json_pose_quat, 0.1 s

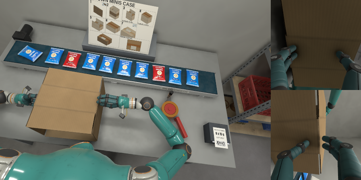R 399 -13 978, -4 99 -16, 0 16 99, 34, tips 0 -27 145, 12 25 147, -12 25 147. L 390 298 892, 4 -100 0, 1 0 100, 108, tips 0 65 145, 12 -61 146, -12 -60 146. Base. Camera 92 -134 1745, 47 -5 -88, 11 -99 11
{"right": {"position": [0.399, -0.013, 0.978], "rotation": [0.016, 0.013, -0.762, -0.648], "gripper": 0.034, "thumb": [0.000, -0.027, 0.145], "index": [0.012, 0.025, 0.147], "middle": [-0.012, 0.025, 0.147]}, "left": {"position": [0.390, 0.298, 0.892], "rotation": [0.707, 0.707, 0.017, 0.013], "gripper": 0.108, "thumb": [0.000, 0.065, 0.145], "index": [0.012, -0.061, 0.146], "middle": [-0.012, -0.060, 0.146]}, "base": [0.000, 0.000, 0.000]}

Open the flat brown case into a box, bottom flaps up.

{"right": {"position": [0.400, -0.007, 0.983], "rotation": [0.022, 0.009, -0.743, -0.669], "gripper": 0.091, "thumb": [0.000, -0.067, 0.141], "index": [0.012, 0.046, 0.147], "middle": [-0.012, 0.046, 0.147]}, "left": {"position": [0.390, 0.292, 0.900], "rotation": [0.709, 0.705, 0.020, 0.009], "gripper": 0.093, "thumb": [0.000, 0.060, 0.146], "index": [0.012, -0.060, 0.146], "middle": [-0.012, -0.059, 0.147]}}
